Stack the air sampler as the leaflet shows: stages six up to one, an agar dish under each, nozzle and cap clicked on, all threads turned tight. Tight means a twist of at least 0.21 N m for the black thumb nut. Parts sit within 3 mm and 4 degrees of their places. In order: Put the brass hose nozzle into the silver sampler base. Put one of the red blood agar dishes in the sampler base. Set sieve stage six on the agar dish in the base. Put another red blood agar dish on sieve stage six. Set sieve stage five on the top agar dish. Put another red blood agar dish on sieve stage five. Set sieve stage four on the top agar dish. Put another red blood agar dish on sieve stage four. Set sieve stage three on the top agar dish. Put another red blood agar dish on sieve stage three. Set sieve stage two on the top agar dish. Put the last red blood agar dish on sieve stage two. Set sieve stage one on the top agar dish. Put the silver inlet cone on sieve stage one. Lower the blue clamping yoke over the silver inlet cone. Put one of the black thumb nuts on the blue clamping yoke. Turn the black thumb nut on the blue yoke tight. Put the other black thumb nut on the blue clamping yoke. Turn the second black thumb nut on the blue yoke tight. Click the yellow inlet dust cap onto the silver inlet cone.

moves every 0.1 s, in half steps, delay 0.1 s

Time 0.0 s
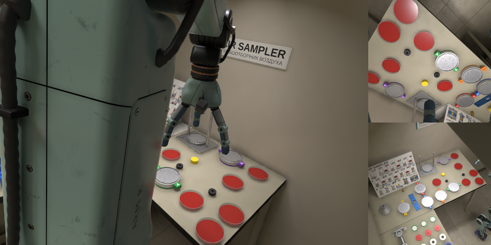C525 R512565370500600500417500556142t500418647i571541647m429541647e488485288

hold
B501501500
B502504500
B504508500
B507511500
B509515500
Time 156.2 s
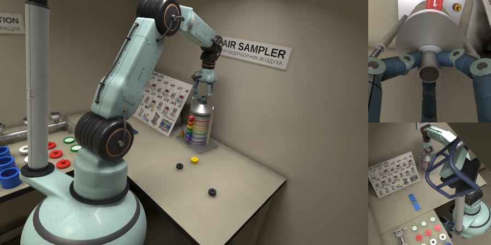C525 R530585497500600500469500595021t500482646i515509646m483509646e480500429

hold
hold
R501498498
hold
hold
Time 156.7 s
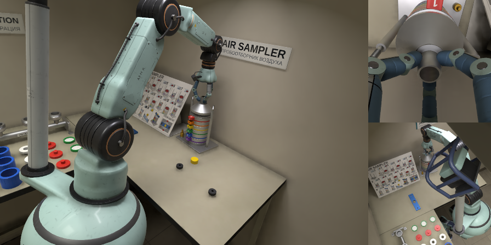C525 R530585497500600501469499595021t500482646i516509646m484509646e480500429

hold
R497510501498500499500
R497520503496502501500
R499522502
R502518501
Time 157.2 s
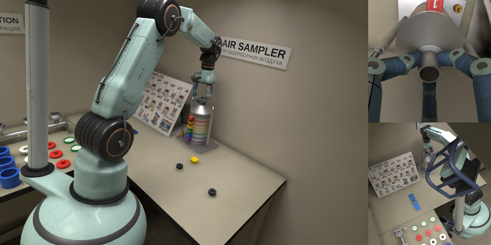C525 R530587497500600499470501595021t500482646i516509646m484509646e480501430

R500510500
hold
hold
R500502500
Rt500515492i482490489m518489489
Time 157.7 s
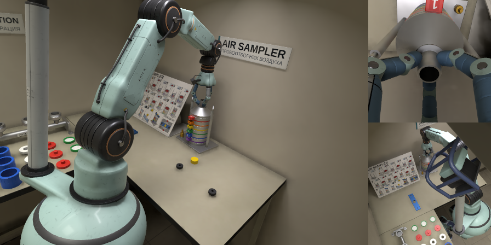C525 R530589497500600499470501595022t500481646i516509646m483510646e481501431

Rt500505498i493496497m507496497
Rt500499500i501500500m499500500
Rt500497500i503501500m497502500
Rt500495500i504502500m496502500
Rt500491500i508505500m493504500
hold
Rt500496501
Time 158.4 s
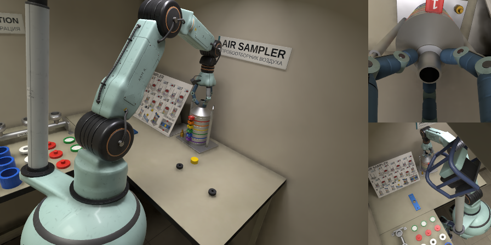C525 R530590497500600499470501595035t500474646i522512646m478512646e481501431

hold
hold
hold
R500486500t500493500i505503501m495503501
R498472499t500482500i515509501m484509501
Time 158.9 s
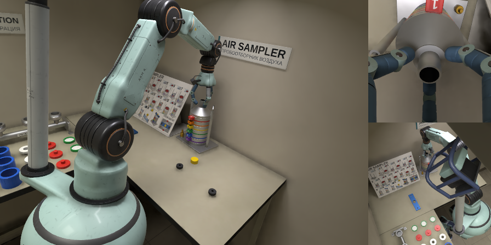C525 R530589497500600499470501595042t500471647i526515646m475514646e481501431

R492456499500498500500t500480500i517510500m482510500
R482448498
R463462499500494500500
R444484497500492500500
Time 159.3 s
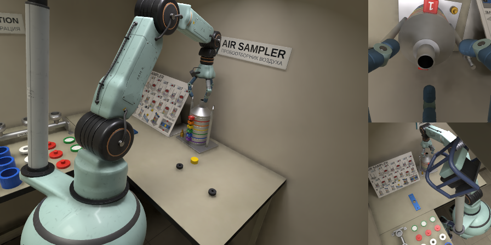C525 R527580497500600499469501595081t500451647i542524647m458524647e479499429

R423508497500490500500m499501500
R409524496500488500500
R402534498499486502500
R400536498499486502500
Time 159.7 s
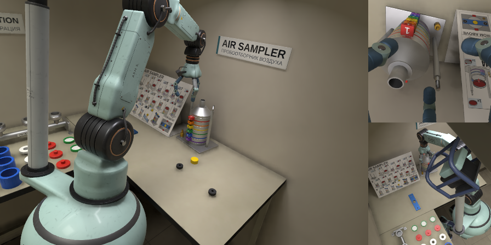C525 R510582497500600499461501592084t500450647i543525646m457525646e472495424

R400538498500488500500
R398542497502486501500
R400546498501486503500
R404550497499486502500
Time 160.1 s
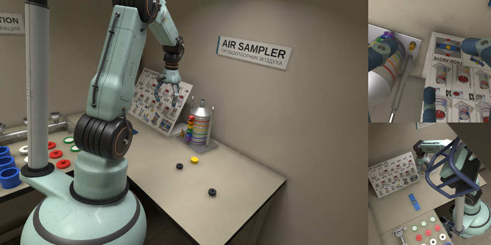C525 R488591496501600499451501587084t500450647i543525646m457525646e465492421

R407556496499486502500
R409560496499486502500
R411564497502486501500
R415566498502488501500
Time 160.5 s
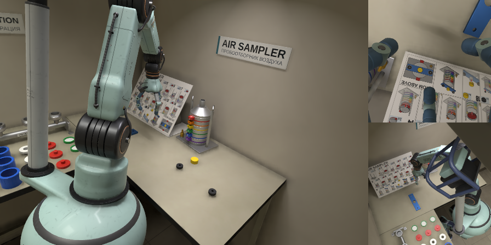C525 R467604496500600499442501582084t500450647i543525646m457525646e461493423

R416566499499488502500
R416566499499486502500
R415568498501486503500
R417566497502486501500
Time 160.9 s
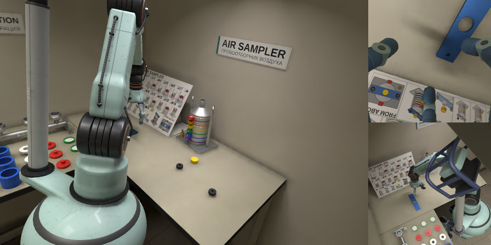C525 R449618495500600499435501576084t500450647i543525646m457525646e457496431

R428560496502488501500
R440550498499490502500
R456536499499494502500
R471522499502496501500
